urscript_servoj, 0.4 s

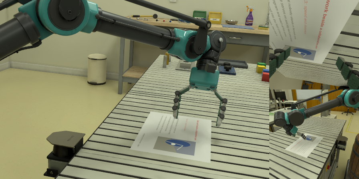R joints -43 62 104 -24 115 -49, 840 413 846, -6 -56 -83, 100 -8 -2, 113. Camera 831 -474 1201, -19 94 -30, 97 22 6
servoj([-0.7455, 1.0750, 1.8075, -0.4225, 2.0047, -0.8486])
rq_move(6)

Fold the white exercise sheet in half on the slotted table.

servoj([-0.7433, 1.0968, 1.8698, -0.4247, 2.0028, -0.8508])
